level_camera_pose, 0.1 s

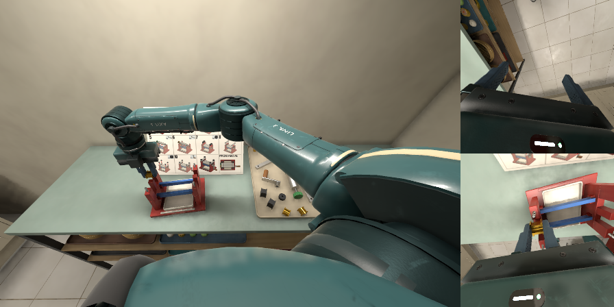R -281 417 342, 0 100 0, 99 0 15, 22. L -486 309 -89, 0 100 0, -48 0 -88, 110. Base. Head -31 43. Camera 562, 0 69 73, 100 0 0
R430604336500600500599500515022 L379577228500600500452500412110 B500500500 E500500

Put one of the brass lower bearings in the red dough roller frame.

R430607336500600501599499515000
